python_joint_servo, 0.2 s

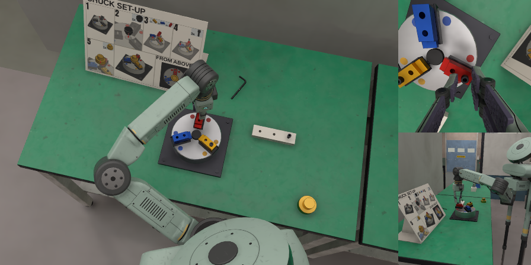R joints -55 116 73 106 60 98 -152, 657 -35 972, 0 0 -100, 100 10 0, 23. Torso joints 568. Base. Camera 124 72 2256, 34 -7 -94, -16 -99 1
arm.servo_j([-0.967, 2.022, 1.276, 1.847, 1.052, 1.703, -2.654])
arm.gripper.move(0.023)
torso.move(0.568)
base.move(0.000, 0.000, 0.000)

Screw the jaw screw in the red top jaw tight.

arm.servo_j([-0.969, 2.033, 1.283, 1.848, 1.045, 1.692, -2.864])
arm.gripper.move(0.000)
